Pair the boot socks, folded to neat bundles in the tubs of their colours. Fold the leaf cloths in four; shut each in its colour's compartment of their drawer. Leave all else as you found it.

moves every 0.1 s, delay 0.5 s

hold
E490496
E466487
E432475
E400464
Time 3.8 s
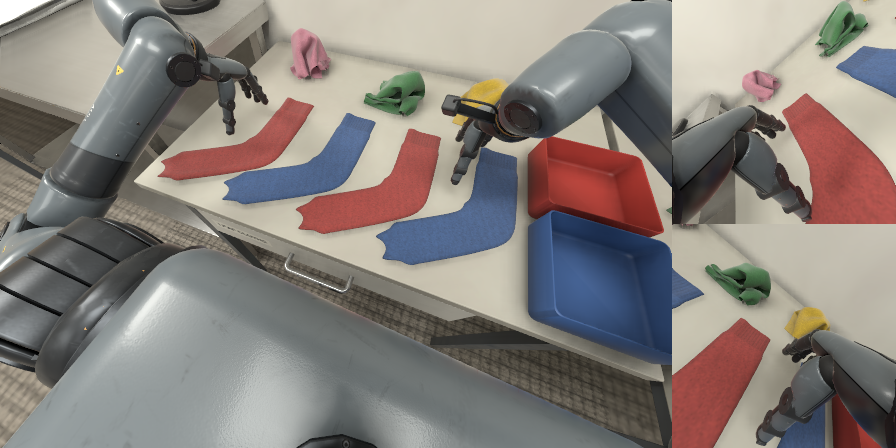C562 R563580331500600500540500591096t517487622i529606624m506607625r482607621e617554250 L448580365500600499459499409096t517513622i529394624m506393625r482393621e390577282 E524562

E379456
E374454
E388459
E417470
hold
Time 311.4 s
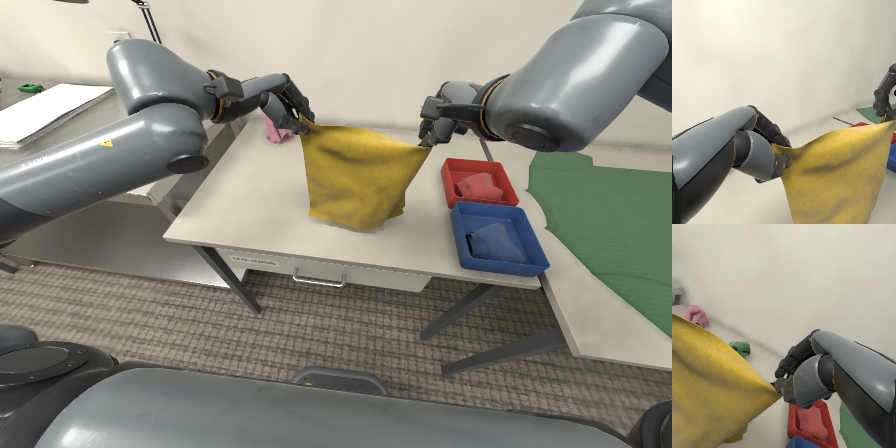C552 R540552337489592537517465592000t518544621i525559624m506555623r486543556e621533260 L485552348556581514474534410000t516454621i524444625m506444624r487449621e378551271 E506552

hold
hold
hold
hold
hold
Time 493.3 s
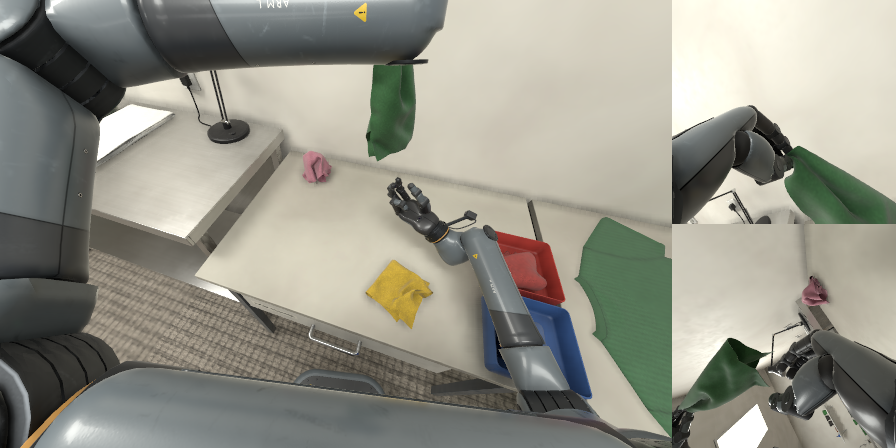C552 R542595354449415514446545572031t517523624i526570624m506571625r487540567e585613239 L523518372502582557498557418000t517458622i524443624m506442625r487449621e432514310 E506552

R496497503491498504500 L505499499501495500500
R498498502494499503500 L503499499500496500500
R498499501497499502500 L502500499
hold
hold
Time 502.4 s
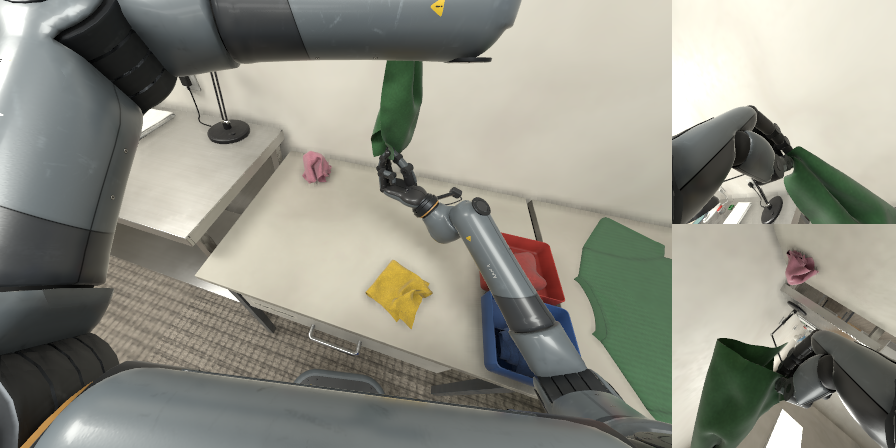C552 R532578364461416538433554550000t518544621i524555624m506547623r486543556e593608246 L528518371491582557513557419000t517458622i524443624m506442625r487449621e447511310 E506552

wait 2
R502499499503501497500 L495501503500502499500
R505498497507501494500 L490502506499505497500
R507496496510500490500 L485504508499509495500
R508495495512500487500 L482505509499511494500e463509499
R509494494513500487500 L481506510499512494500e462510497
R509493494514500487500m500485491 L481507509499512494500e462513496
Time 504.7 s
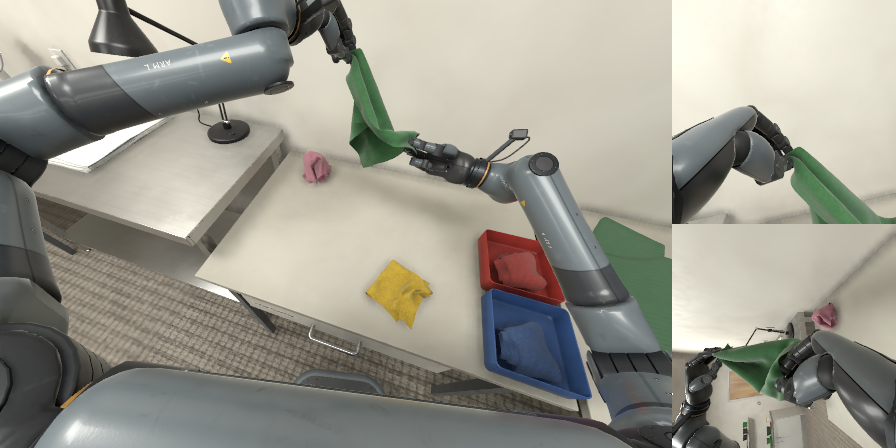C552 R541566356408461491472548583000t518544621i524555624m506547623r486543556e606594252 L504534383554577533487546412000t517458622i524443625m506442625r487449621e401532300 E506552

R501485499507499487500 L489518501496507491500
R500488499505499490500 L491516501496505493500
R500491499504499492500 L494511501497504495500
L497506500
R501498500 Lt505470484
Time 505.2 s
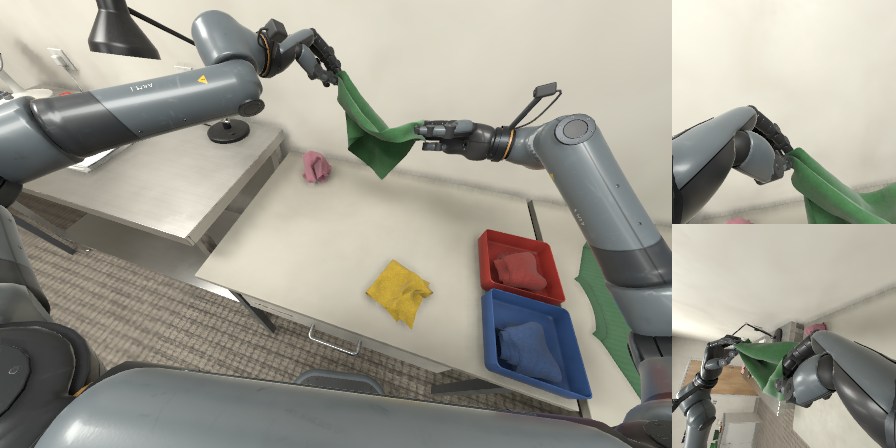C552 R542557355401493485484542589000t518544621i524555624m506546623r486543556e614582255 L497545384573567515482540410000t516458622i524442625m506441626r487449621e393536294 E506552

hold
hold
Li498522490
Lt504474487i499517493
Lt503485495i500505499m500506497r500503497
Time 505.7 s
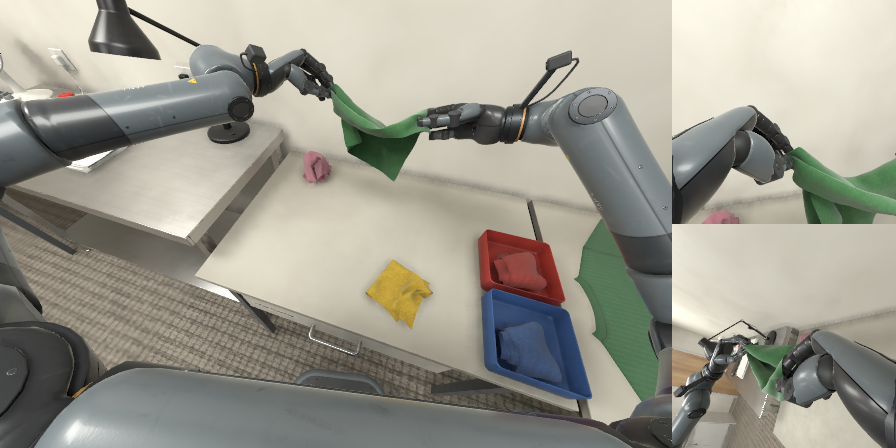C552 R542554355402508484488537592000t518545621i524555624m506546623r486543556e616575258 L494551384580560506479537410000t516457622i524442625m506441626r487449621e391534291 E506552

Lt501511503i502482503m500487501r501513485
Lt500543503i503463501m500465501r501517464
Lt501550502i504458498m500459501r500509456
Lt500540498i503471496r499499466
Lt500522496i501486497m500484498
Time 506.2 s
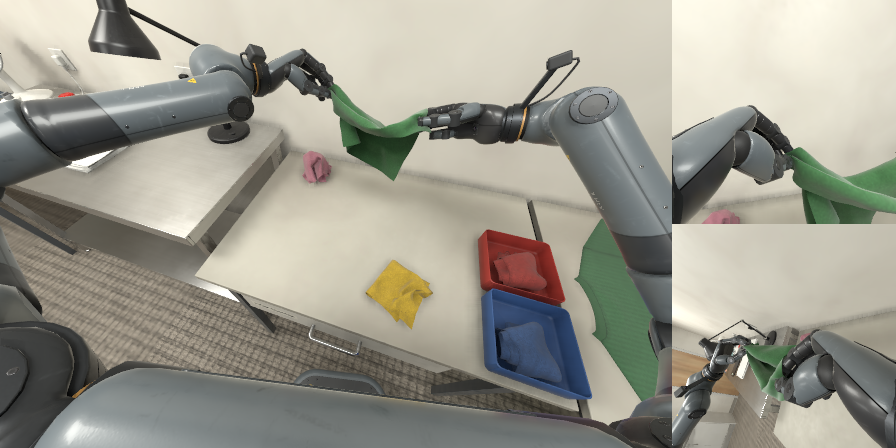C552 R543553355402508484488537592000t518545621i524555624m506546623r486543556e616575258 L494551384580560506479537410000t516457622i525441625m506441626r487449621e391534291 E506552

Lm500491497
Lr500498497
Li500499500
R499499500501500499500 L499500500t500499500i500501501m500501500
R499496500502499496500 L496503500499501498500t500499500r500499499
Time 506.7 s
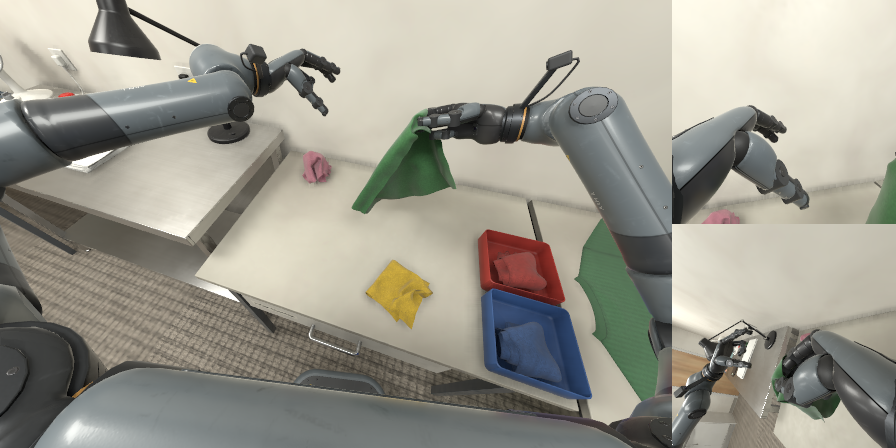C552 R543553355402508484488537592000t518545621i524555624m506546623r486543556e616575258 L494551384580560506479537410091t517506624i529396624m506400627r487463571e391534291 E506552

R499492500504498493500 L493506500497501496500t500497501i500504501m500504500
R499489500507496489500 L489510500496502495500
R498486499509495487500 L486512500496503494500t500495501i500504500
R497485500510495486500 L485513499495503493500t500496501i500502500
R496485500510495485500 L485514498495504493500t500491502i500504501m500504501r500500499
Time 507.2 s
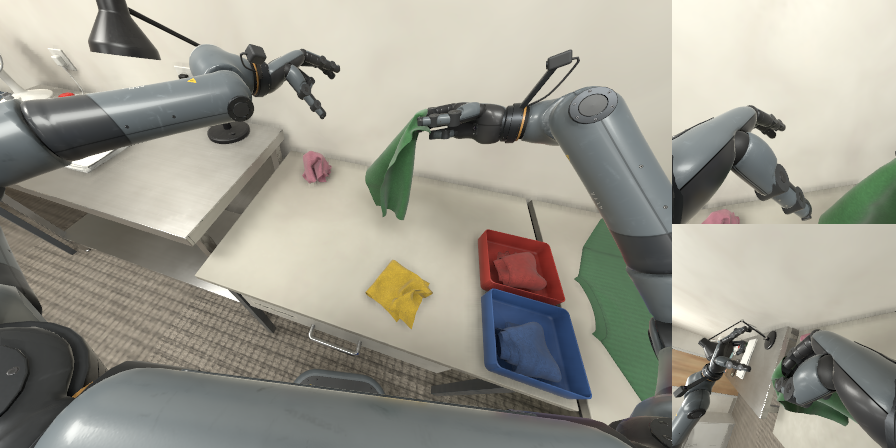C552 R542553355402509484488536592000t518545621i524555624m506546623r486543556e616575258 L494551384580560506479537410096t517511622i529394624m506394624r487460567e391534291 E506552

R497485500510495485500 L487514498495504494500t500497500i500503500m500503500r500501500
R497486500510495485500 L488514498495504494500t500496500i499505500m500505500r500500501
R497486500510495486500 L488513498495503493500i500504500m500504500r500500501
R496486500509495486500 L489514498495503493500t500497499i500505500m500505500e500520497
R495487499509495485500 L490513497495504493500t500497500i500504500m500505500e500518496
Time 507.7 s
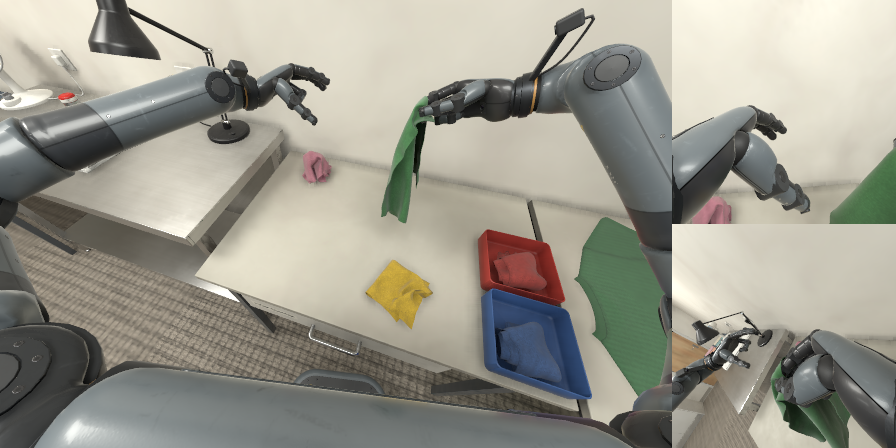C552 R542547355408533480488525596000t518545621i524555624m506546623r486543556e616569263 L488557384586551498479532408091t517506624i528400624m506397624r487460567e389541290 E506552

R496487500510495485500 L491513497495504493500t500496500i500504500m500505500
R496488500510494486500 L493514497495503493500t500495500i500504500m500505500
R496489500510494486500 L494514496495503493500i500505500m500505500
R495489500510495486500 L496514495494503493500t500496500i500505500m500505500e504522496
R495489499511496486500 L496514495494503493500t500496500i500505500m500505500e506526496
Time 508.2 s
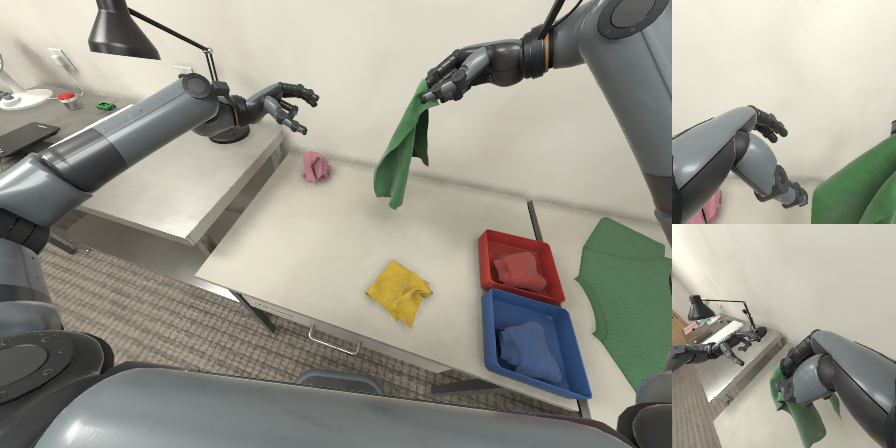C552 R540541355422560480484512598000t518545621i524555624m506546623r486543556e615559270 L481564383591539488476527407078t517500624i528407625m506404625r487460567e388554288 E506552

R495490499512496486500 L497515494494503492500t500496500m500505500e506526494
R495490499512495487500 L497514494493502492500t500496500m500502500r500500499e506525493
R495490500512495487500 L498514494493501492500t500484499i499508500m500508499r500500497
R495491500512496488500 L499514495493501491500t499497500i500504500m500504500r500500499e507522493
R494492499512496488500 L499514494493502491500t500498500r500500501e509524493
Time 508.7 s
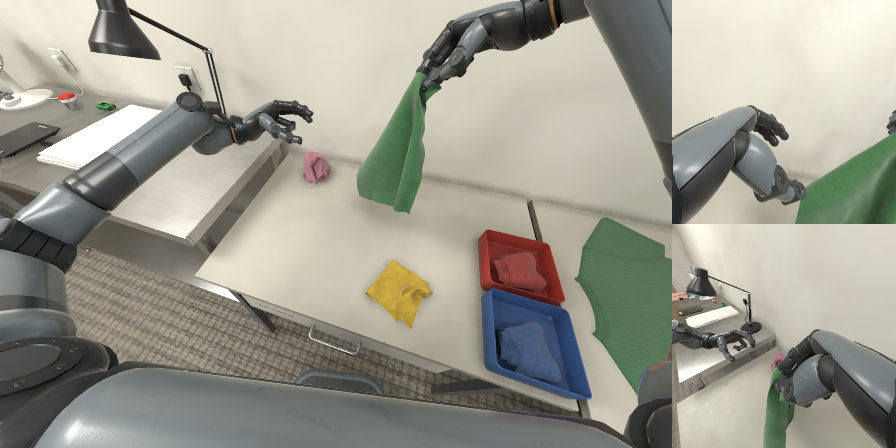C552 R539535355443581486475499597000t518545621i524555624m506546623r486543556e613551275 L478571380595525479474520406064t517494624i527414625m506412625r487460567e389565286 E506552

R494492499512496487500 L498515494493502491500t500493499i500505499m500505499r500500499e510524492
R494492499513495487500 L499515494493501492500t500499500i500502500m500502500r500500501e509521492
R494492500513495488500 L499514494493501492500t500496500i500503500m500503500e510520492
R494493500512496488500 L500514494492502491500t501487498i499507499m500507499r500500499e510519492
R494494500512496487500 L500515493493502491500t500498500i500503500m500504500r500500501e511518492
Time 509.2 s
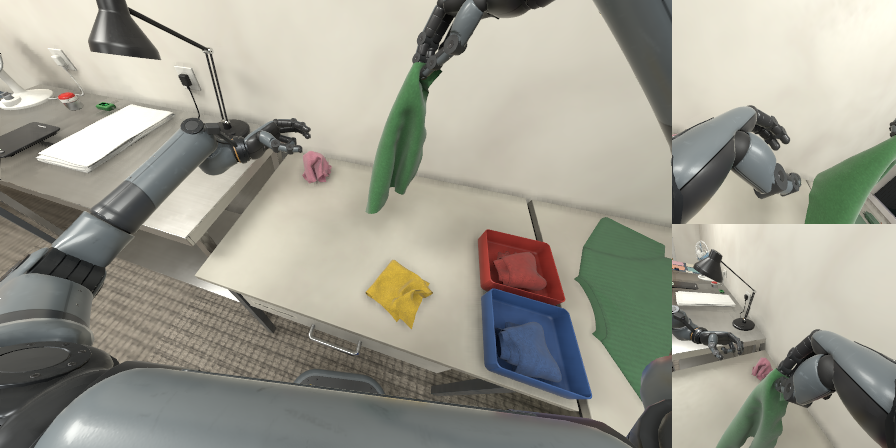C552 R537531356465594502466485593000t518545621i524555624m506546623r486543556e611545278 L477578377596507474474512404047t517484624i526421625m506420624r487460565e393578282 E506552

R493494500512495487500 L500515493493501492500t500496500i500503500r500499500e510517491
R493494500512495488500 L501514494493501492500t500494499i500504500m500504500r500500498e511517491
R494495499511496489500 L501513494493501492500t500502500i500499500m500499500r500500501
R495496499510497490500 L501511494495501493500t500498500i500502500m500502500r500501500
R496498500508497492500 L501509495496501495500t499505501i500499501m500501501r500500502
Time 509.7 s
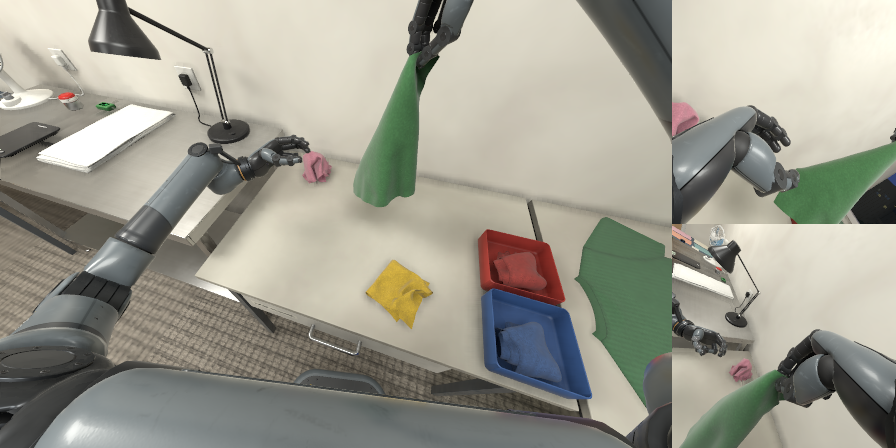C552 R534527356487597522454474585000t518545621i524555624m506546623r486543556e610541280 L477585374595488472472504404031t517474623i526428624m506426624r487460566e398589278 E506552

R497498500506498495500 L501507497497501496500e507508496
R498499500503499497500 L501503498498501498500e506506497
Lt500502500
hold
L500500500
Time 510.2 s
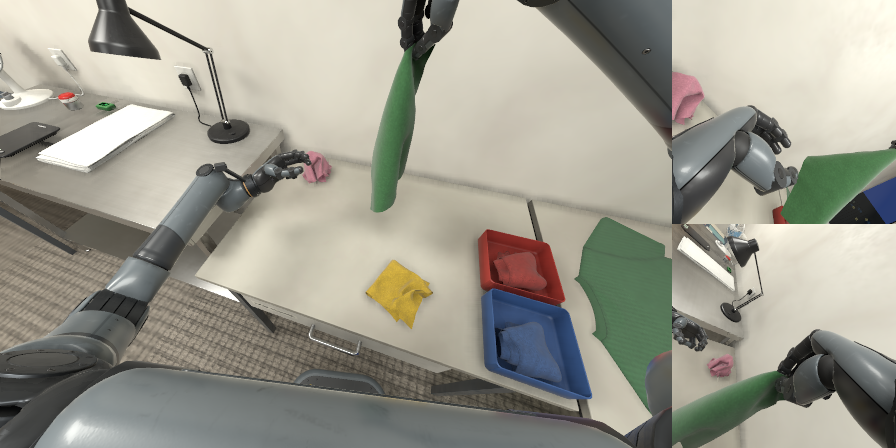C552 R531524357505591541441469575000t519545621i524555624m506546623r486543556e608538281 L477592370592472472470497405028t517474623i526429624m506428624r487460566e403598274 E506552

hold
hold
hold
hold
hold
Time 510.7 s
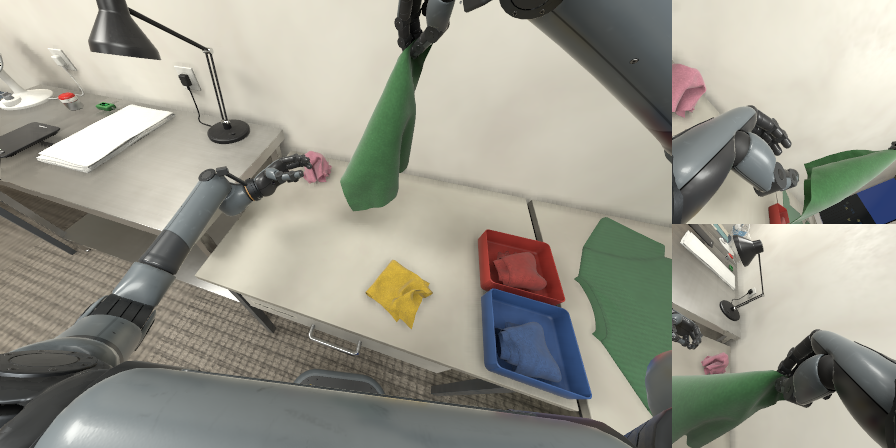C552 R531524357508589545439469573000t519545621i524555624m506546623r486543556e608538281 L477593370591469472469495405031t517477623i526429625m506430625r487460567e405600273 E506552

hold
hold
hold
hold
hold
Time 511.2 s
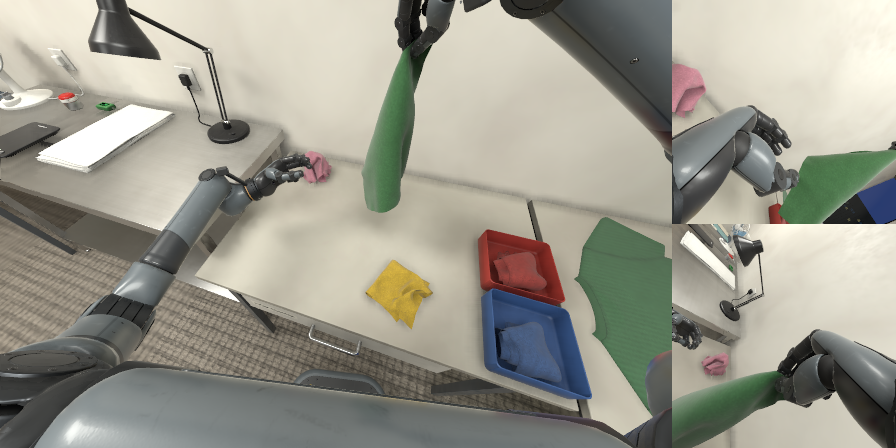C552 R531524357508589545439469573000t519545621i524555624m506546623r486543556e608538281 L477593370591469472469495405032t517477623i526429625m506430625r487460567e405600273 E506552

hold
hold
hold
hold
hold
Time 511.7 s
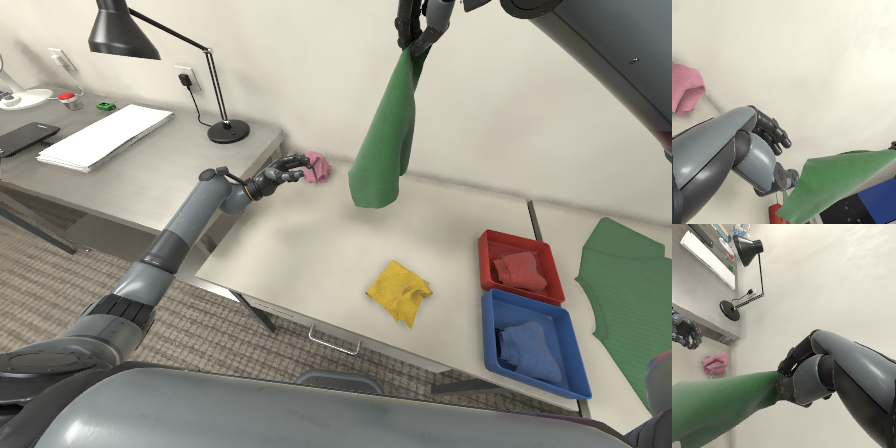C552 R531524357508589545439469573000t519545621i524555624m506546623r486543556e608538281 L477593370591469472469495405032t517477623i526429625m506430625r487460567e405600273 E506552

hold
hold
hold
hold
hold
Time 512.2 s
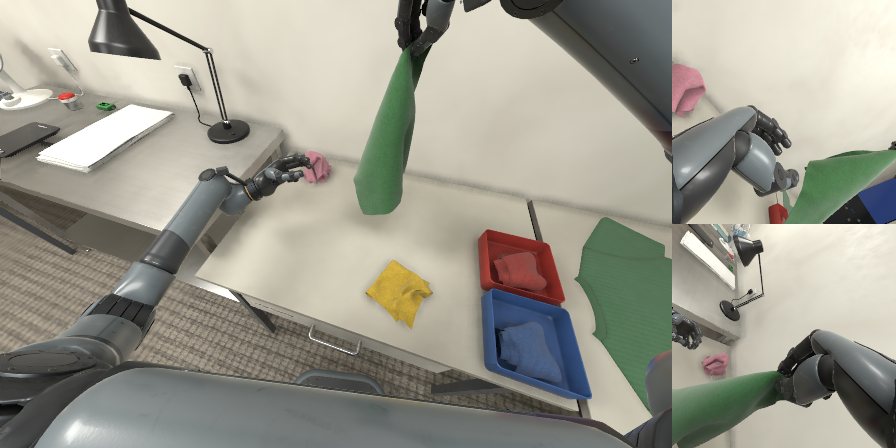C552 R531524357508589545439469573000t519545621i524555624m506546623r486543556e608538281 L477593370591469472469495405032t517477623i526429625m506430625r487460567e405600273 E506552

hold
hold
hold
hold
hold
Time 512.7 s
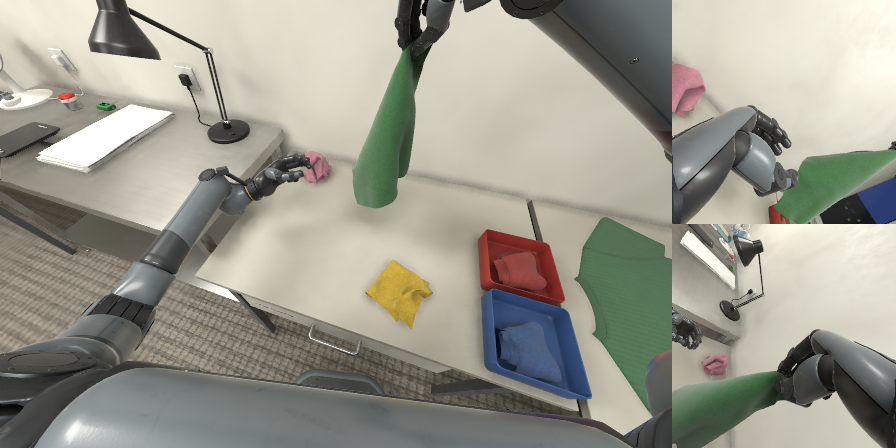C552 R531524357508589545439469573000t519545621i524555624m506546623r486543556e608538281 L477593370591469472469495405032t517477623i526429625m506430625r487460567e405600273 E506552

hold
hold
hold
hold
hold
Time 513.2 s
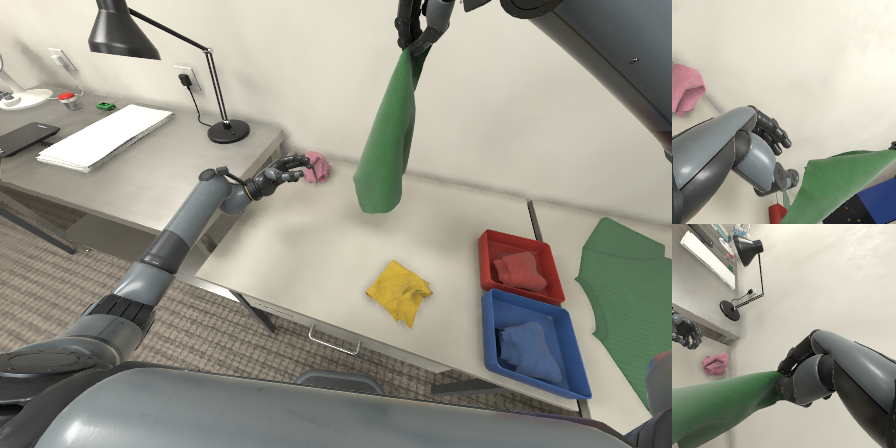C552 R531524357508589545439469573000t519545621i524555624m506546623r486543556e608538281 L477593370591469472469495405032t517477623i526429625m506430625r487460567e405600273 E506552

hold
hold
hold
hold
hold
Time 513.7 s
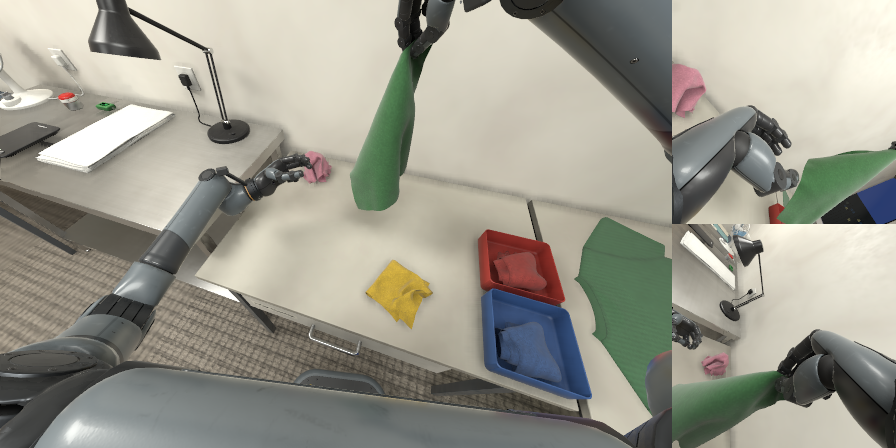C552 R531524357508589545439469573000t519545621i524555624m506546623r486543556e608538281 L477593370591469472469495405032t517477623i526429625m506430625r487460567e405600273 E506552

hold
hold
hold
hold
hold
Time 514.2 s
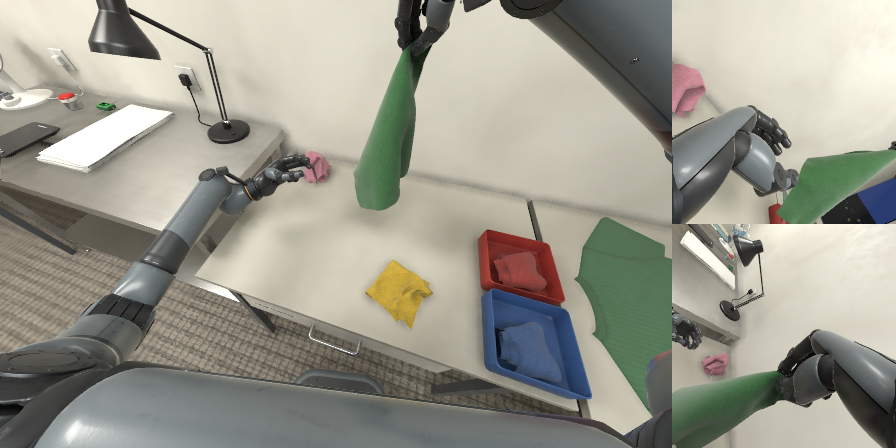C552 R531524357508589545439469573000t519545621i524555624m506546623r486543556e608538281 L477593370591469472469495405032t517477623i526429625m506430625r487460567e405600273 E506552

hold
hold
hold
hold
hold
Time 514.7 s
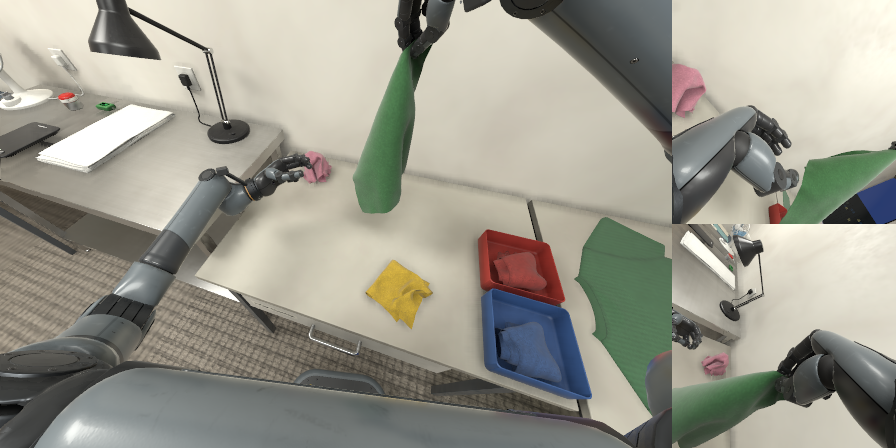C552 R531524357508589545439469573000t519545621i524555624m506546623r486543556e608538281 L477593370591469472469495405032t517477623i526429625m506430625r487460567e405600273 E506552

hold
hold
hold
hold
hold
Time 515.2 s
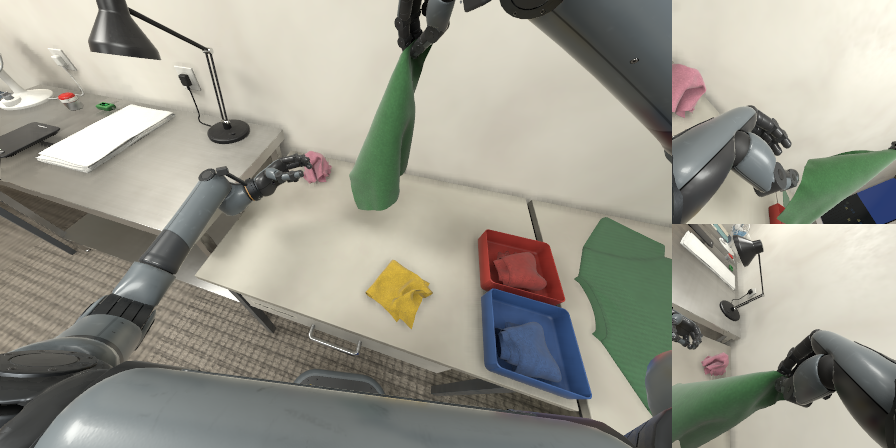C552 R531524357508589545439469573000t519545621i524555624m506546623r486543556e608538281 L477593370591469472469495405032t517477623i526429625m506430625r487460567e405600273 E506552

hold
hold
hold
hold
hold
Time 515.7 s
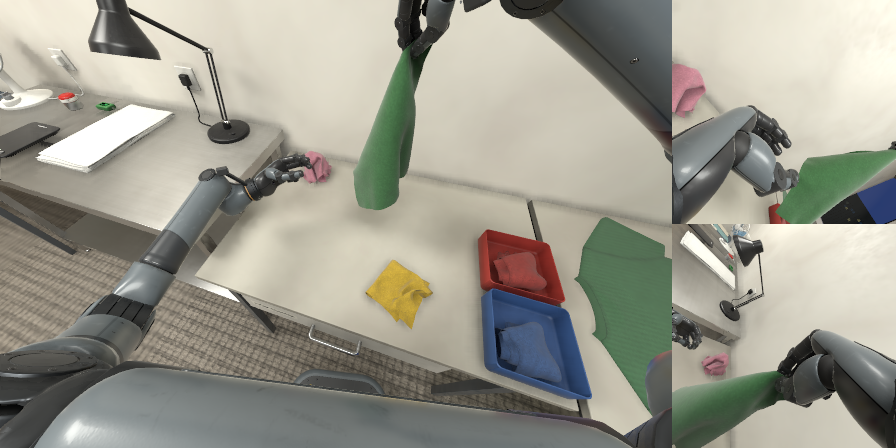C552 R531524357508589545439469573000t519545621i524555624m506546623r486543556e608538281 L477593370591469472469495405032t517477623i526429625m506430625r487460567e405600273 E506552

hold
hold
hold
hold
R500499500500497500500
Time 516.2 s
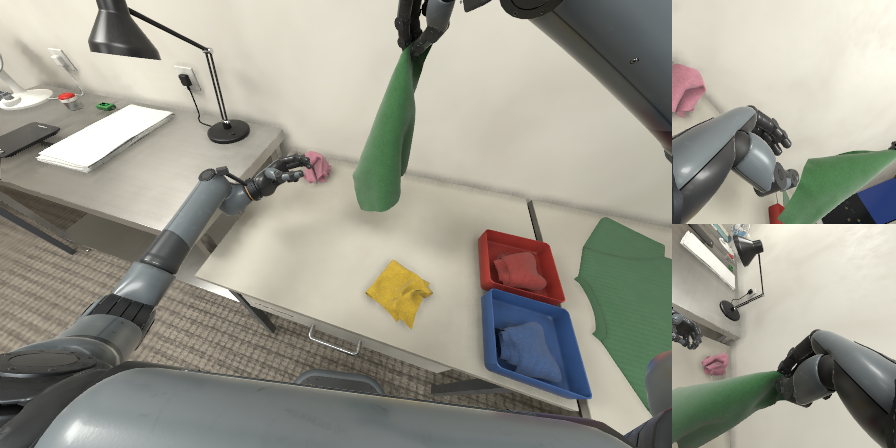C552 R531524357508589545439469573000t519545621i524555624m506546623r486543556e608538281 L477593370591469472469495405032t517477623i526429625m506430625r487460567e405600273 E506552

R500499500500493500500
R500500500501489500500
R500499499501487499500
R500500499500486499500i499483493
R499499500500486500500
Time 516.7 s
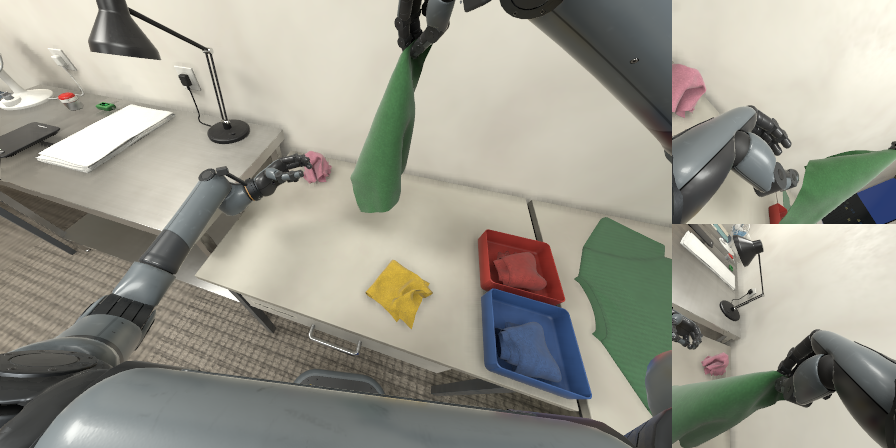C552 R531524357508589545439469573000t519545621i524555624m506546623r486543556e608538281 L477593370591469472469495405032t517477623i526429625m506430625r487460567e405600273 E506552

R498500500500486500500
R498500500501486499500m500485490
R499499500501486499500
R499499500500486500500
R499500500500486500500
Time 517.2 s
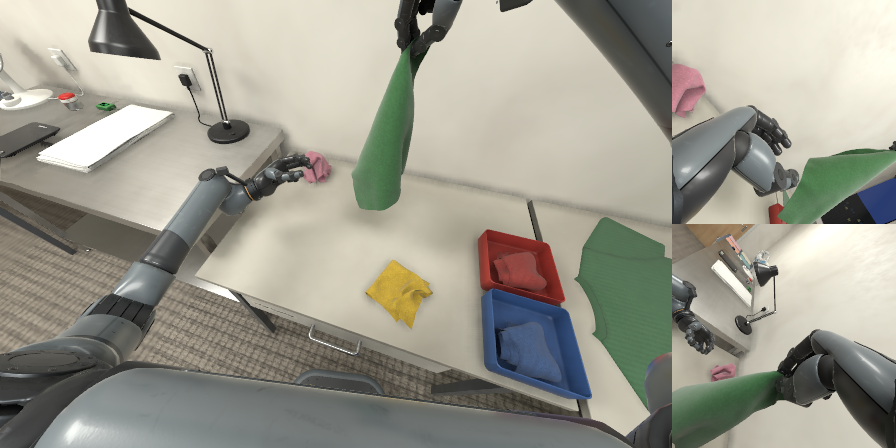C552 R530524357499589546424469557000t519545621i524555624m506546623r486543556e609540280 L477593370591469472469495405032t517477623i526429625m506430625r487460567e405600273 E506552

R499500500500486499500e496501504
R499500500500486499500
R499499500500486499500
R499500500500486499500
R498499500501486500500
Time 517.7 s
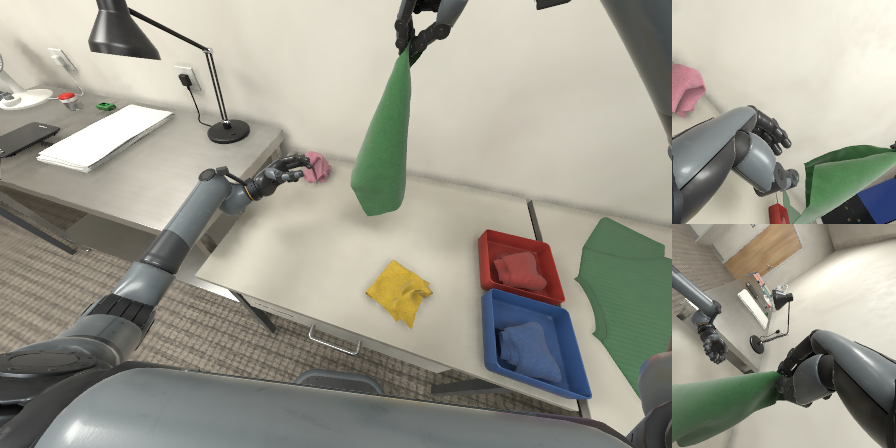C552 R529523357487588545412469536000t518544621i524555624m506545623r486543556e609542281 L477593370591469472469495405032t517477623i526429625m506430625r487460567e405600273 E506552

R499499500501486500500
R499499500501486499500
R499499500501486499500
R498499500500486499500
R498500500500486499500
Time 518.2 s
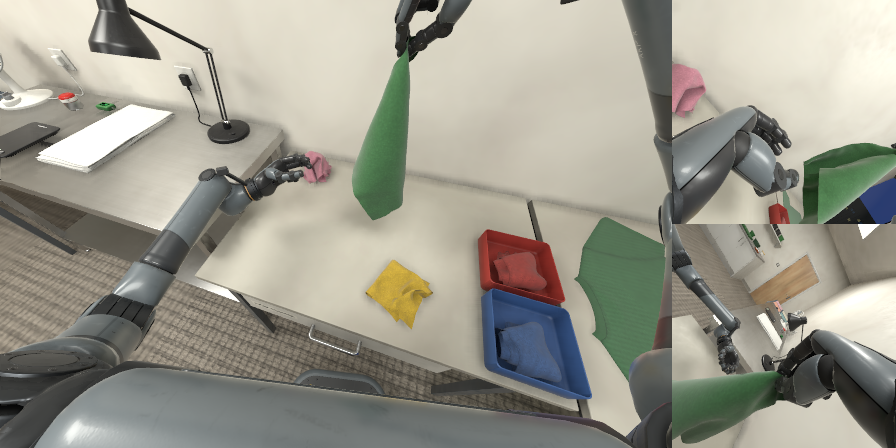C552 R528523357478588541405471511000t518544621i524555624m506545623r486543556e606544284 L477593370591469472469495405032t517477623i526429625m506430625r487460567e405600273 E506552

R498500500501486499500t503529484
R499500501501486499500
R499499501500486499500
R498499500500487499500
R498500500501489500500
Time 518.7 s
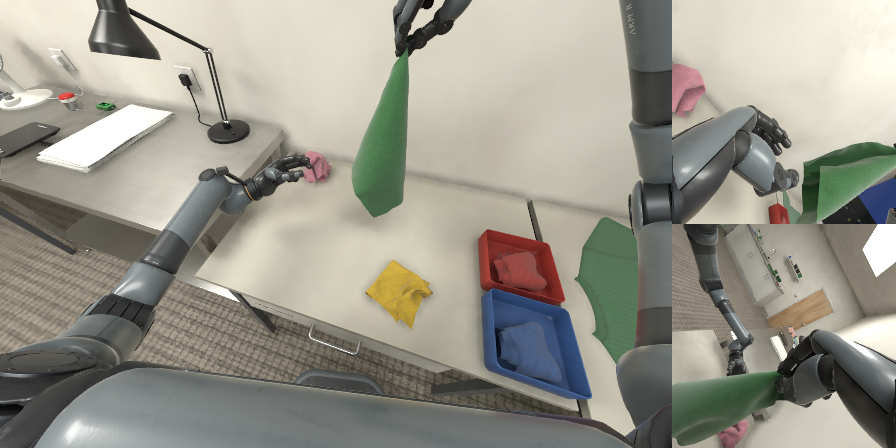C552 R527523357468588535405472486000t519544621i524555624m506545623r486543556e600544289 L477593370591469472469495405032t517477623i526429625m506430625r487460567e405600273 E506552

R499499500501492500500i499483492
R500499500500494499500
hold
R500500500500499500500
R500500500
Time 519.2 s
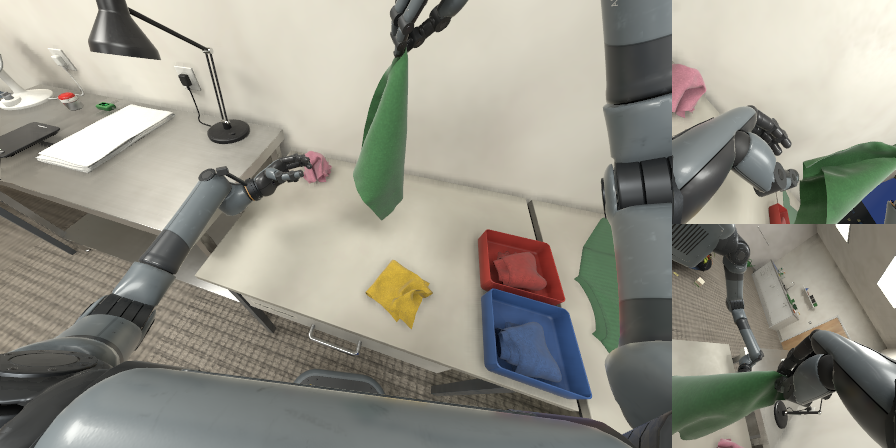C552 R526523357462588527412473462000t519545621i524555624m506545623r486543556e593542294 L477593370591469472469495405032t517477623i526429625m506430625r487460567e405600273 E506552

hold
hold
hold
hold
hold
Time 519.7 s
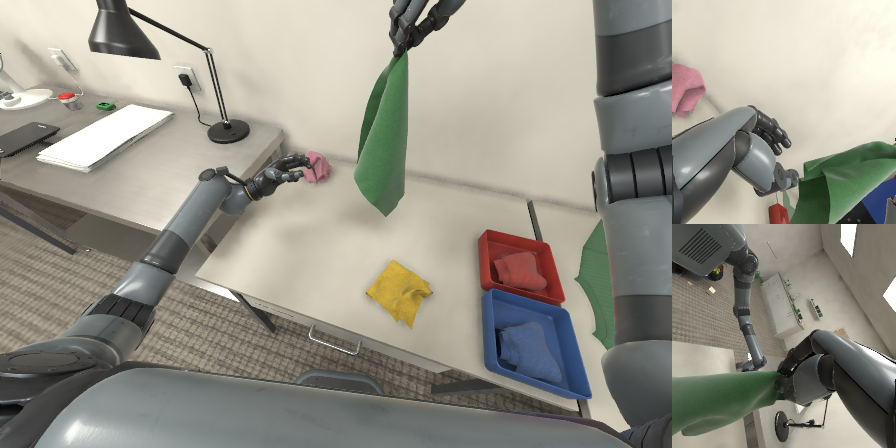C552 R526523357460588525414474455000t519545621i524555624m506545623r486543556e590540296 L477593370591469472469495405032t517477623i526429625m506430625r487460567e405600273 E506552

hold
hold
hold
hold
hold
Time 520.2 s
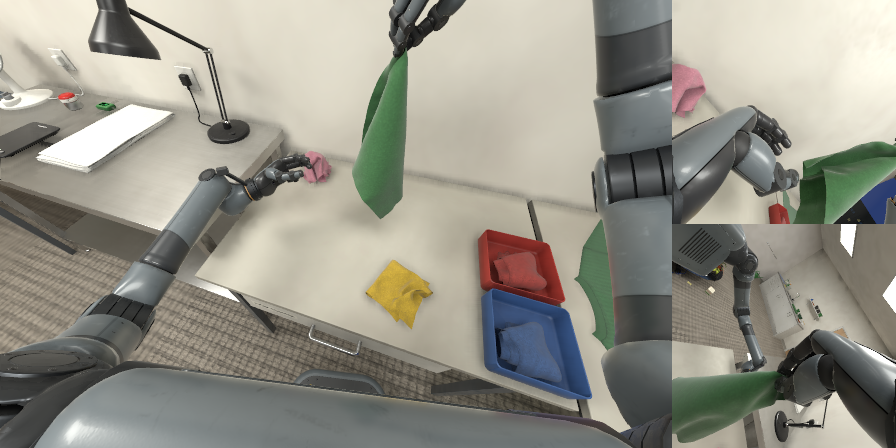C552 R526523357460588525414474455000t519545621i524555624m506545623r486543556e590541296 L477593370591469472469495405032t517477623i526429625m506430625r487460567e405600273 E506552

hold
hold
hold
hold
hold
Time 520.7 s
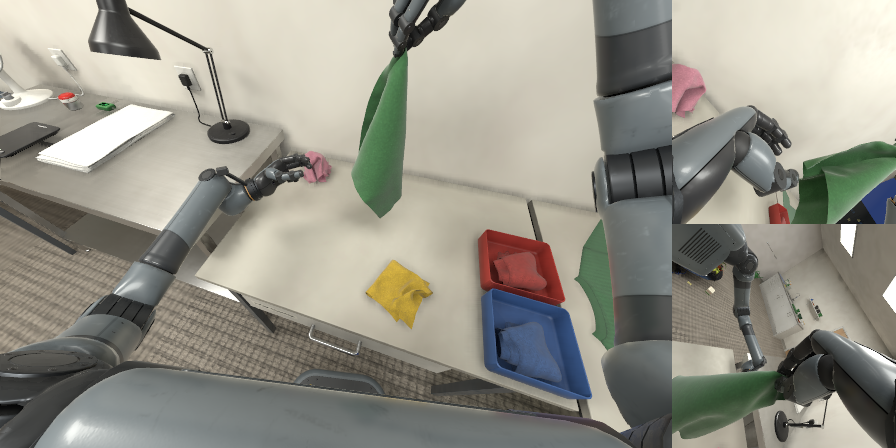C552 R526523357460588525414474456000t519545621i524555624m506545623r486543556e590541296 L477593370591469472469495405032t517477623i526429625m506430625r487460567e405600273 E506552

hold
hold
hold
hold
hold
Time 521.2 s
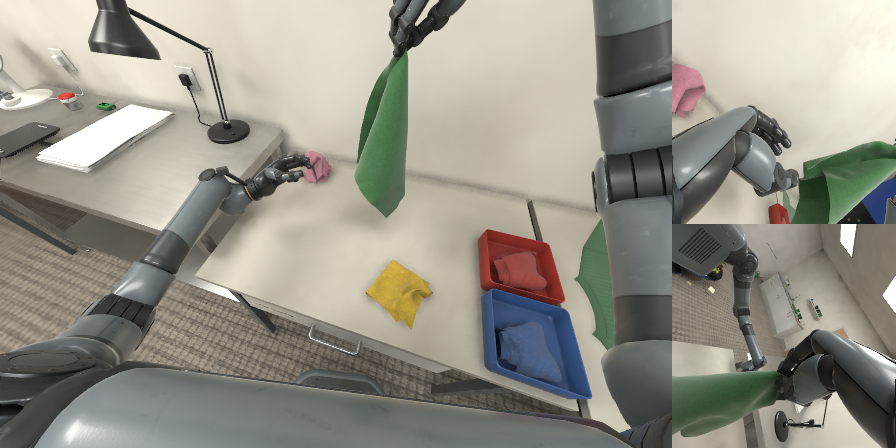C552 R526523357460588525414474456000t519545621i524555624m506545623r486543556e590541296 L477593370591469472469495405032t517477623i526429625m506430625r487460567e405600273 E506552

hold
hold
hold
hold
hold
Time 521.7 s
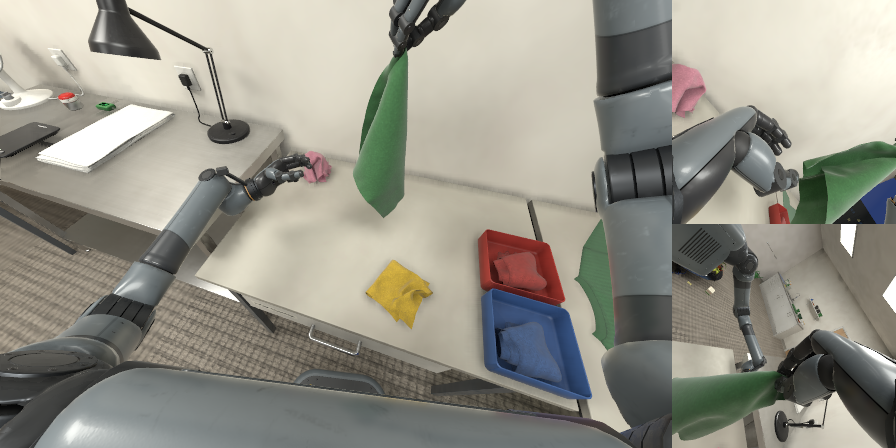C552 R526523357460588525414474456000t519545621i524555624m506545623r486543556e590541296 L477593370591469472469495405032t517477623i526429625m506430625r487460567e405600273 E506552

hold
hold
hold
hold
hold
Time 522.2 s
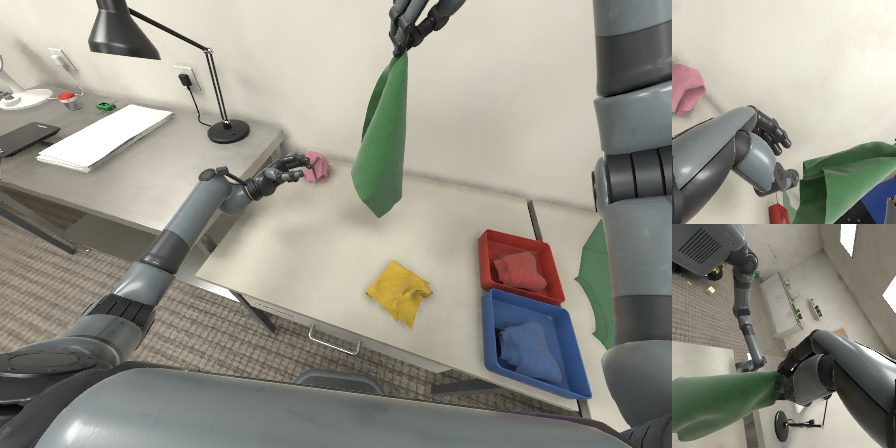C552 R526523357460588525414474456000t519545621i524555624m506545623r486543556e590541296 L477593370591469472469495405032t517477623i526429625m506430625r487460567e405600273 E506552

hold
hold
hold
hold
hold
